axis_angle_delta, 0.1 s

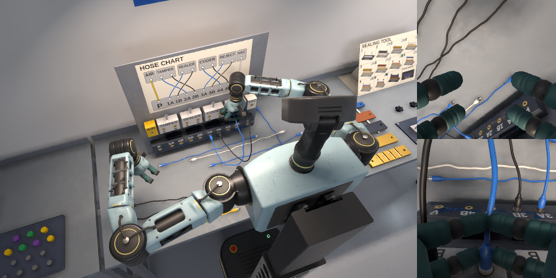R 505 10 199, 2 0 -100, -5 100 0, 0, tips 19 -6 108, 19 8 108, -19 12 108, -19 -12 108. L 332 459 221, 9 -12 -99, 77 64 -1, 40, tips 19 28 113, 19 -28 112, -19 -28 112, -19 28 112. Base. Camera -235 347 1115, 58 -16 -80, -31 -95 -4

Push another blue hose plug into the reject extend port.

right position: 0.2 0.0 0.0; rotation: -0.14 0.97 0.18 0.2; gripper: 2.0; thumb: 0.0 -1.3 0.2; index: 0.0 1.2 0.2; middle: 0.0 0.9 0.1; ring: 0.0 -0.8 0.1
left position: 0.1 0.0 0.0; gripper: 4.0; thumb: 0.0 0.0 -0.1; index: 0.0 0.0 0.0; middle: 0.0 0.0 0.0; ring: 0.0 0.0 0.0
